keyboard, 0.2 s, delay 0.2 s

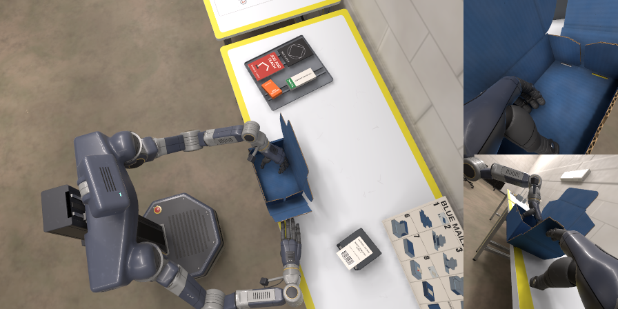R 58 1493 163, 0 82 57, 0 -57 82, 89, tips 13 27 127, 24 128 112, 4 133 117, -15 129 111, -33 115 95. L 25 1530 462, -8 96 -28, -97 -1 25, 64, tips 14 4 124, 21 -74 125, 4 -75 126, -13 -73 121, -27 -76 109. Base. Camera 2353, -10 94 33, 99 10 0

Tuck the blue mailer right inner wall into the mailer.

R> d1 r12 w27 k2 q2 L> x1 middle -1 -1 -1 ring 2 -2 0
